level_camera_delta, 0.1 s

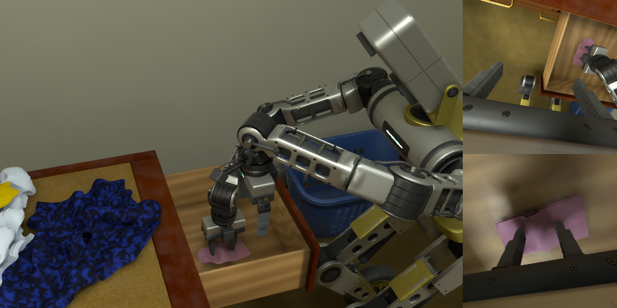R 7 1230 1118, -1 100 3, 94 0 34, 48. L 66 862 890, 0 100 0, -31 0 95, 110. Camera 1802, 2 62 78, 100 -3 0

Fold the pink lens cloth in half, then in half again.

R505496497500495500495 L500500500
